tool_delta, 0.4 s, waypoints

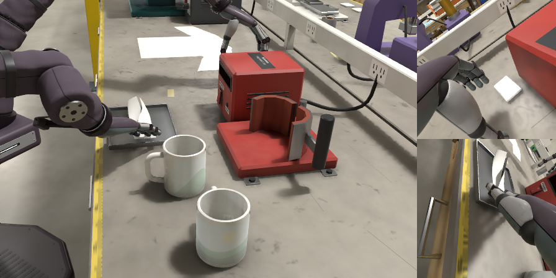R -168 499 717, 20 98 -2, 26 -3 97, 32, tips 61 118 83, 27 160 110, 4 170 117, -18 162 111, -41 136 96. L 112 386 1152, 8 98 -16, -100 7 -6, 93, tips 15 12 139, 21 -96 141, 4 -96 141, -13 -97 136, -28 -99 121. Camera 1366, 1 50 87, 100 -3 0

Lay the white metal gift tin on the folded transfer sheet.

R501498504504501499485i500500500m502491509r500500500l500500500 L527435562501500474500t500500500i500500500m500500499r500500500l500500500
